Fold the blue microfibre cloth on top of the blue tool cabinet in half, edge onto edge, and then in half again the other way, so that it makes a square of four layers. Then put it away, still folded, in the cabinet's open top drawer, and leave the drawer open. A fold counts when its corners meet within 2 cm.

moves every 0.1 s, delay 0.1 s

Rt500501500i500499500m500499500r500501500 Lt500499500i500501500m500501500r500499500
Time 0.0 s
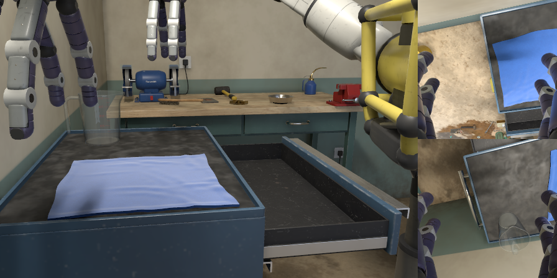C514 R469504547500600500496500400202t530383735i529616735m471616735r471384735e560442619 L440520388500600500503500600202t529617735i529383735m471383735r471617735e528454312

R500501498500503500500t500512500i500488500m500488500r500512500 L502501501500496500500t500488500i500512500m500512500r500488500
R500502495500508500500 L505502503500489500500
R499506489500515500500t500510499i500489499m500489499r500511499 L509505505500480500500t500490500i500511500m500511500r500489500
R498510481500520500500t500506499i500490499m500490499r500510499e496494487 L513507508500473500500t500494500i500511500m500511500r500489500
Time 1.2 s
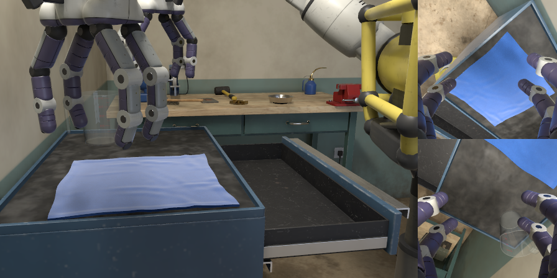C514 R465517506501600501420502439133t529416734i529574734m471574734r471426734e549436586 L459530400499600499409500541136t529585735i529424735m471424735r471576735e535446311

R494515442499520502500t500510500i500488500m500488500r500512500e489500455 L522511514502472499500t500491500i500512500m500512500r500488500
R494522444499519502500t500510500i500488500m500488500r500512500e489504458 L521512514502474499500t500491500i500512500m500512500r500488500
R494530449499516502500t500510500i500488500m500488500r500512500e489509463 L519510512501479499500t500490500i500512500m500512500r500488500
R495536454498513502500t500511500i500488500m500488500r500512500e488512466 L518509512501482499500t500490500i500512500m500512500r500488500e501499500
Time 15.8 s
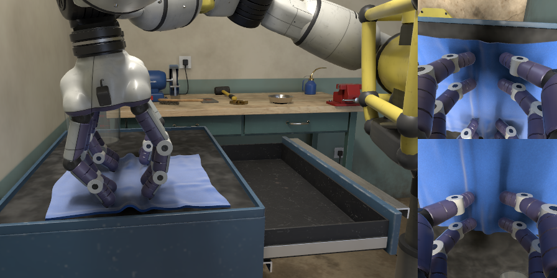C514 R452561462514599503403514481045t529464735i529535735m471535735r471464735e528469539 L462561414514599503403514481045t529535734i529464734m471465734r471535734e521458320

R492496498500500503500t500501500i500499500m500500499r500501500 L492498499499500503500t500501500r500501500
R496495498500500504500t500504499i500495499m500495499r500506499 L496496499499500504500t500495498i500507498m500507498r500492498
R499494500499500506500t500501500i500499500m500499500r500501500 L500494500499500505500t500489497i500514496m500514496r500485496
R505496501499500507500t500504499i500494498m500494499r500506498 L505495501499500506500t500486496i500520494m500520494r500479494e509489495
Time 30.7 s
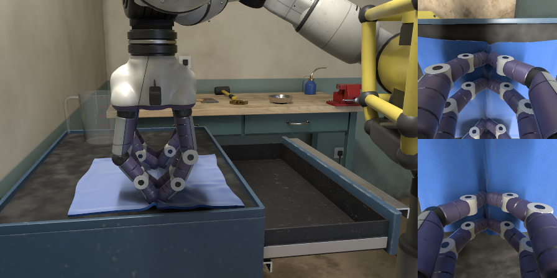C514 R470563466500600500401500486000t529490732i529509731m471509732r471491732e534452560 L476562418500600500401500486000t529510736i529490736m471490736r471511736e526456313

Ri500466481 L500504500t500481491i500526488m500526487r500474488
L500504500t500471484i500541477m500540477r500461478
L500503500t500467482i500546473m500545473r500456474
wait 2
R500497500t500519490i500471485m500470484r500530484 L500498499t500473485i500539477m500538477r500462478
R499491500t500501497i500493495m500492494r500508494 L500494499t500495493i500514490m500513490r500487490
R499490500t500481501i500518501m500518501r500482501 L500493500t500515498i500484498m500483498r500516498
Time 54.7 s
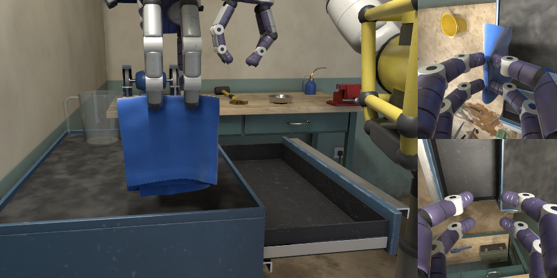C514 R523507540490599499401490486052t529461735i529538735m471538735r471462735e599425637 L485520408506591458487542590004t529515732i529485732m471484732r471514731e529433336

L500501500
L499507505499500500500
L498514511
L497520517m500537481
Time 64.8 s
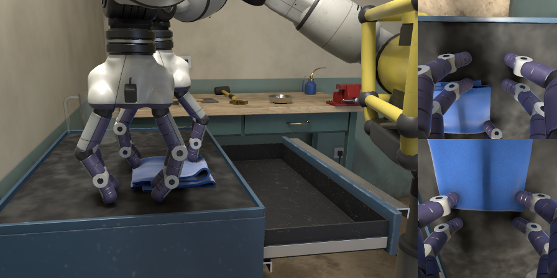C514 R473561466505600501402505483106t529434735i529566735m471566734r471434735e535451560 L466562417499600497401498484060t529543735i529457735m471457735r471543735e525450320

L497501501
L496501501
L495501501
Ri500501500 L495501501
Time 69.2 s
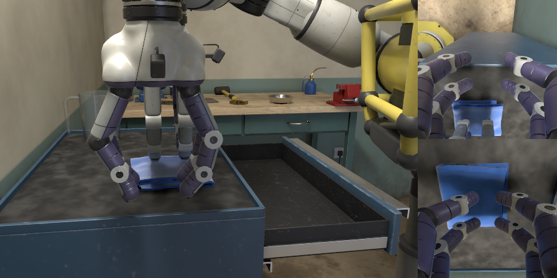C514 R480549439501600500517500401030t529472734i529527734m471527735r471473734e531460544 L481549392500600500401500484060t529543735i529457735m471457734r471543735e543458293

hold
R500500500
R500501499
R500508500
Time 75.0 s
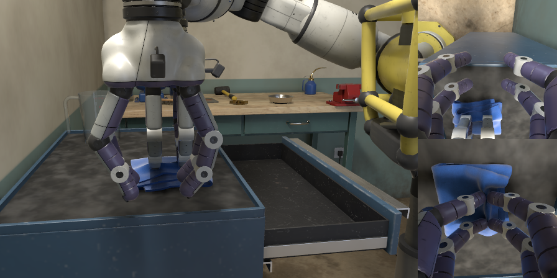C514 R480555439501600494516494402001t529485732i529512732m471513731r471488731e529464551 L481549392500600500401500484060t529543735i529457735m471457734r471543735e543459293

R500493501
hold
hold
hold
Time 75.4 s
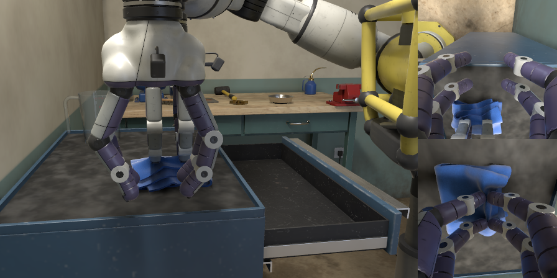C514 R480553440501600493516493402001t529485732i529512732m471513731r471488731e529464552 L481549392500600500401500484060t529543735i529457735m471457734r471543735e543458293

hold
R499496504498500499500
R498492508495500499500e500498519
R497490511494500499500
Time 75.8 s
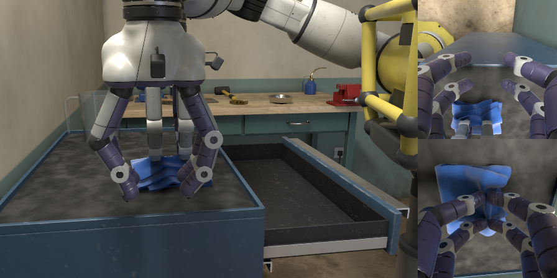C514 R479551441502600490516490402001t529485732i529512732m471513731r471488731e529463555 L481549392500600500401500484060t529543735i529457735m471457734r471543735e543458293

R498490511493500499500
R499491509493500498500
R498491510494500498500i500465481
R498491510494500498500
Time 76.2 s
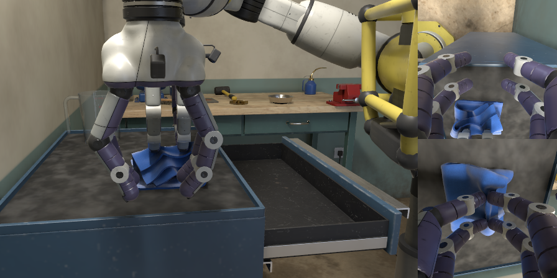C514 R479547445503598481516481403001t529485732i529512732m471513731r471488731e529464566 L481549392500600500401500484060t529543735i529457735m471457734r471543735e543458292

R499492508495500499500
R499495506497500499500
Rr500534482
hold
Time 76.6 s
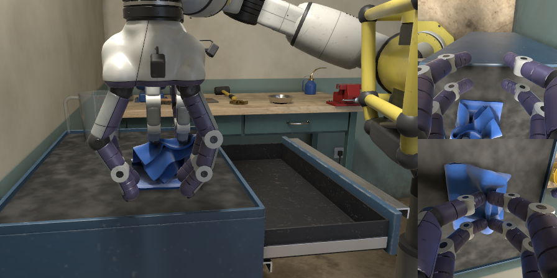C514 R479545447504597476516476404001t529486732i529512732m471513731r471488731e529466572 L481549392500600500401500484060t529543735i529457735m471457734r471543735e543458293

hold
hold
hold
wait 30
R500501500499501502500
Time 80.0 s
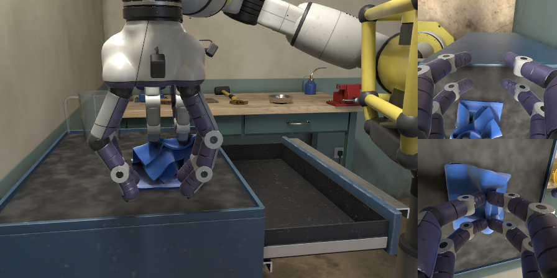C514 R478545447504597476516476404001t529486732i529512732m471513731r471488731e529466572 L481549392500600500401500484060t529543735i529457735m471457734r471543735e543458293

R500501499499501504500
R500501499499501504500
R500502499499501504500
R499503499499501504500e504493505
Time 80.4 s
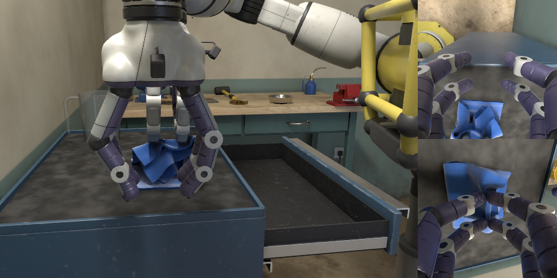C514 R478545447499597475516476404001t529486732i529512732m471513731r471488731e530464574 L481549392500600500401500484060t529543735i529457735m471457734r471543735e543458293

R500503500500501504500
R500501499500501505500
R500502499500501505500
R500503499500501504500
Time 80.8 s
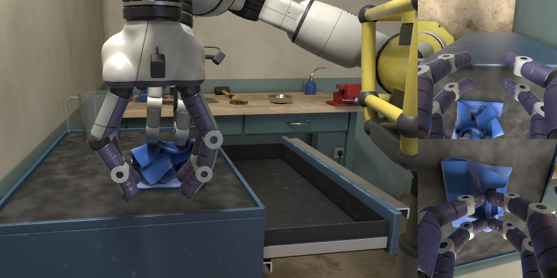C514 R478547446492597475516477404001t529486732i529512732m471513731r471488731e531461575 L481549392500600500401500484060t529543735i529457735m471457734r471543735e543459293

R500503499500501504500
R500503498500501504500
R500503498500501504500
R500503498500501504500m500466482
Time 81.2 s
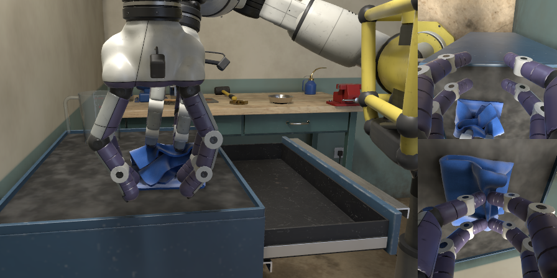C514 R477548446486596476515478404001t529486732i529512732m471513731r471488731e532459575 L481549392500600500401500484060t529543735i529457735m471457734r471543735e543459293

R500504498501501505500
R501505498501501505500
R500505497500502504500
R500505498500502504500
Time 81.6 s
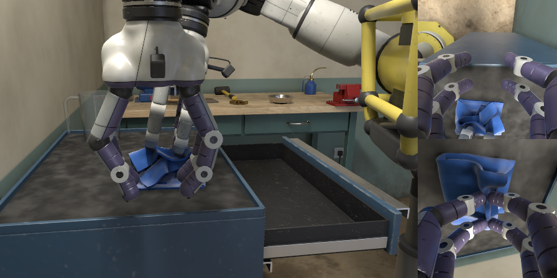C514 R477550445479595477515480403001t529486732i529512732m471513731r471488731e533457574 L481549392500600500401500484060t529543735i529457735m471457734r471543735e543459293

R500504498501501504500
R500502498
hold
hold
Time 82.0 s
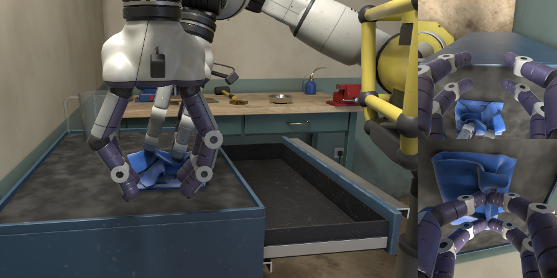C514 R477551444475594478514482403001t529486732i529512732m471513731r471488731e534455573 L481549392500600500401500484060t529543735i529457735m471457734r471543735e543459293

hold
hold
hold
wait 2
R501497501499499498500t500521490i500468483m500469484r500532484
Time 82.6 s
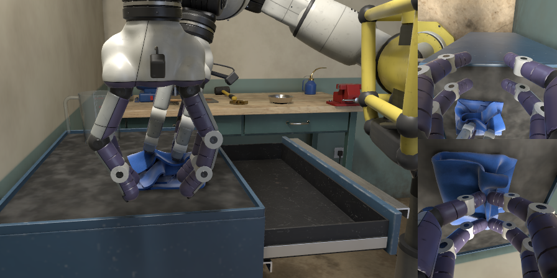C514 R477551444475594478514481403001t529486732i529512732m471513731r471488731e534456573 L481549392500600500401500484060t529543735i529457735m471457734r471543735e543459293

R501495501499498495500t500516493i500475488m500476489r500524489e498505503
R499493503499498493500t500511496i500482492m500482493r500518493e497507503
R499493503499497493500t500509497i500485494m500486495r500514494e496510504
R500493504498497493500t500508497i500488495m500488495r500512495e496510505
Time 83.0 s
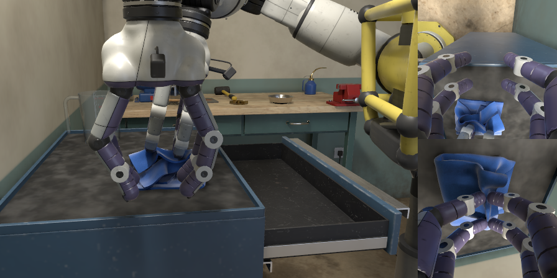C514 R477549445482596477516479403002t529485733i529512732m471513732r471488732e533458575 L481549392500600500401500484060t529543735i529457735m471457734r471543735e543458293

R499494505498498493500t500507498i500489496m500489496r500511496
R499492505498498493500t500506498i500490496m500491496r500509496
R499492505498498494500t500505498i500491497m500492497r500508497
R499493507498499494500t500505498i500491497
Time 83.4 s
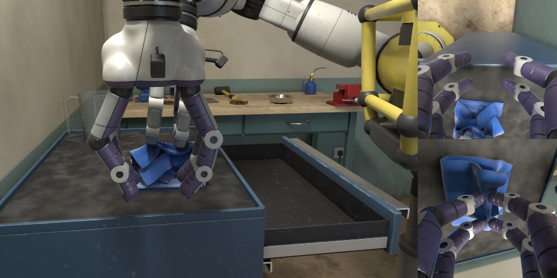C514 R478546447493596473517475405003t529485733i529513733m471514733r471487733e531463577 L481549392500600500401500484060t529543735i529457735m471457734r471543735e543458293

R500493508497499494500i500492497
R499493509496499495500m500493498r500507498
R498495510495499495500t500504499
R498495510495499496500
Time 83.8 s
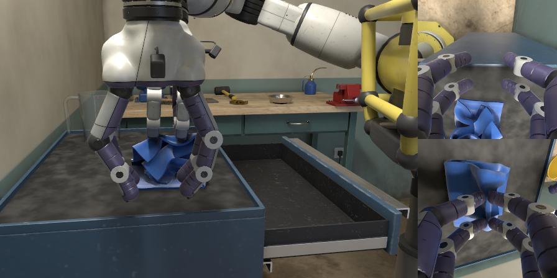C514 R478543450501595468516469406003t529485733i529513733m471514733r471487733e530467583 L481549392500600500401500484060t529543735i529457735m471457734r471543735e543459293

R499495509495499496500
R499495509495500496500t500505498
R499496508495500497500
R498498505e501503508
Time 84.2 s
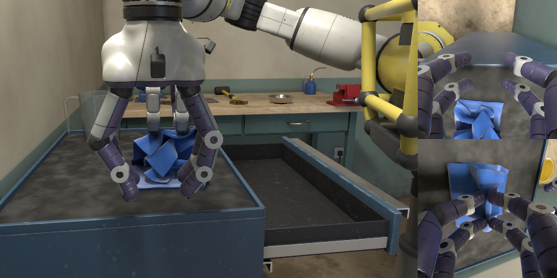C514 R478541453506592461515461409003t529484734i529513733m471514733r471487733e530472589 L481549392500600500401500484060t529543735i529457735m471457734r471543735e543459292

Re501499502
hold
hold
hold
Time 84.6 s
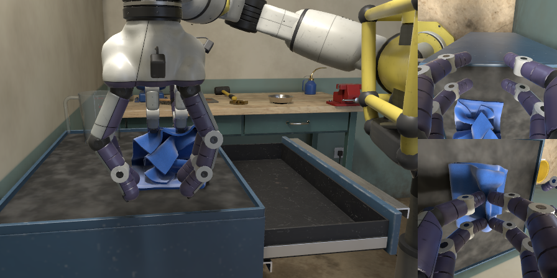C514 R477541454506591460515459410003t529485734i529513733m471514733r471487733e531472590 L481549392500600500401500484060t529543735i529457735m471457734r471543735e543459293

hold
R499498512497500499500 L500497504500504500500t500495500i500504500m500503501r500496500
R496496525494500498500t500508497i500488495m500488495r500511495 L499494510500508500500t500487500i500513500m500511501r500487500
R494496536491500498500t500509496i500486494m500486494r500513494e509518542 L497491517500513500500t500487500m500512500
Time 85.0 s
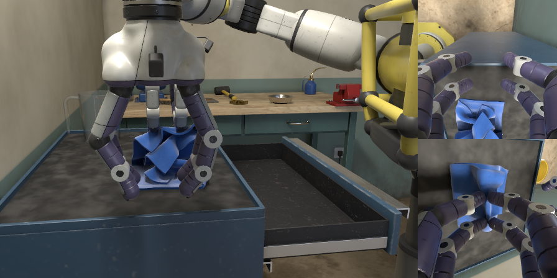C514 R477539458507590457515456411003t529485733i529513733m471514733r471487733e531474595 L481548393500600500401500489050t529537735i529462735m471460735r471538735e542458294

R494498536491500498500e510519541 L496491521500517501500t500487500i500513500m500513500r500487500
R495500529493500498500e509518534 L496493521500519501500t500494500i500506500m500511500r500494500
R497502521495500498500e506515523 L496496521499518502500t500495500i500506500m500506500r500494500
R497503516497500499500 L495497521499518502500t500498499i500502499m500502499r500498499
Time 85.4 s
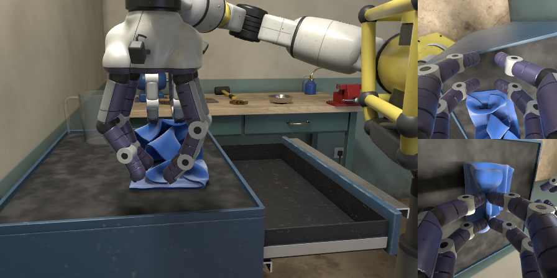C514 R475539471509585447513447416002t529485733i529513733m471514733r471488733e535481610 L479545402499600499401499516026t529525735i529473735m471474735r471526735e537455300

R498503514498499499500 L495497522500518502500t500494498i500507498m500505498r500493498
R497503512498500499500 L494497521500518503500t500499500i500502500m500502500r500498500
R497504511498500499500 L494498521499518503500e491495514
R498505512498500500500 L494499521499518503500e491494515
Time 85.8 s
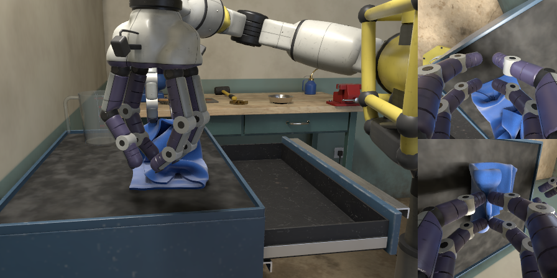C514 R474540476510583445513444418002t529485733i529513733m471514733r471488733e537485615 L476544411495600498409496542020t529522735i529477734m471477735r471523734e532454307

R498505513498500500500r500513495 L494499521499518503500t500501500e490497515
R498505512498500500500 L494500519499517502500e490498515
R498506511498500499500 L495502518498517502500
R498506510498500499500 L495501517497516502500
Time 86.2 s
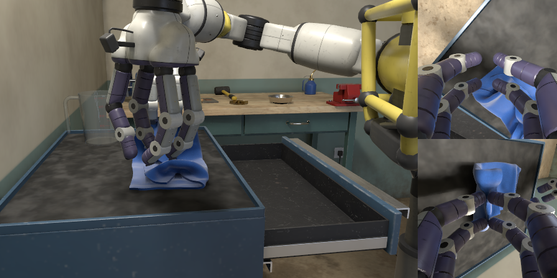C514 R473542481510581442513441420002t529485733i529513733m471514733r471488733e539489620 L474544420492600497424496565021t529523735i529477735m471477735r471523735e527452315

R499506510 L495501516497514503500
R499506509499500500500 L495501515497512502500
R499506508499500500500e504505508 L496503513497512502500
R499507507499500500500e503503506 L496502513497511502500
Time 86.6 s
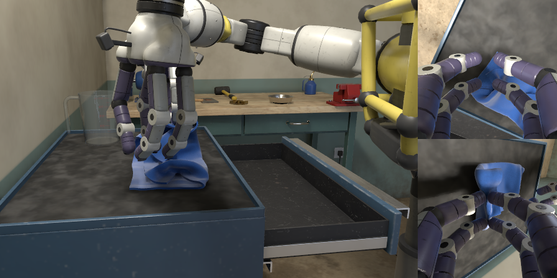C514 R472545485510580441513440421002t530485733i529513733m471514733r471488733e540492623 L471545426489599494438498579021t529523735i529477735m471477735r471523735e523451322

R499506506499500500500e503505506 L497502512497511502500
R499505505499500500500e502504504 L497501510498509502500
R499505505 L497502508498507501500
L498501504499504501500
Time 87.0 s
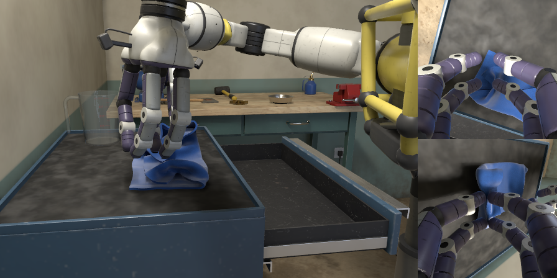C514 R472547487510579440513439422002t530485733i529513733m471514733r471488733e541493625 L470545430486599491450500586021t529523735i529477735m471477735r471523735e521450327

hold
L501500500
hold
hold
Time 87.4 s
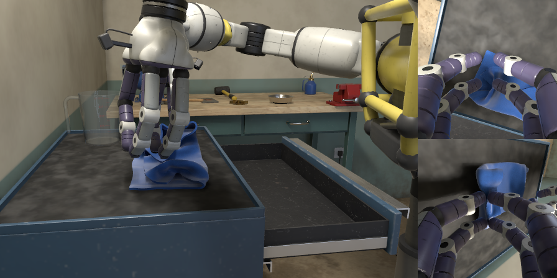C514 R472548487510579440513439422002t530485733i529513733m471514733r471488733e541493625 L470546431485598491451500587021t529523735i529477735m471477735r471523735e521450327

hold
L500500500
hold
L500500500500498500500
L500500500500496500500
L500500499500494500500
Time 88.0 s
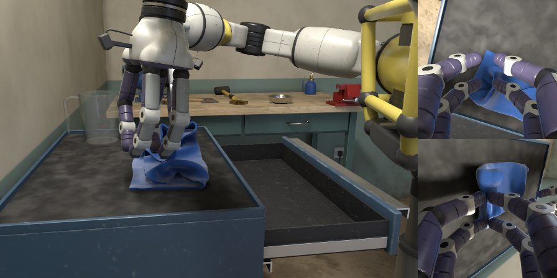C514 R472548487510579440513439422002t530485733i529513733m471514733r471488733e541493625 L470546431485598491448500586021t529523735i529477735m471477735r471523735e521450328

L500501499500493500500
L500501499500492500500
L500500499500492500500e501495504
L500500500500493500500
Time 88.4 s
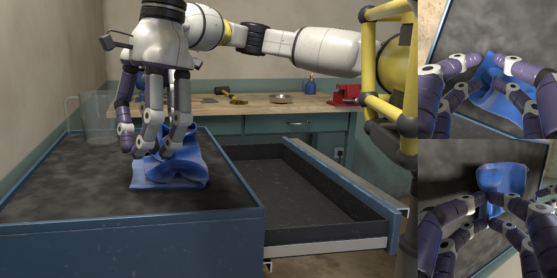C514 R472548487510579440513439422002t530485733i529513733m471514733r471488733e541493625 L470546430486598489439500579021t529523735i529477735m471477735r471523735e521449329

L500501500500493500500
L500502499500493500500
L499502499500493500500
L500502499500493500500
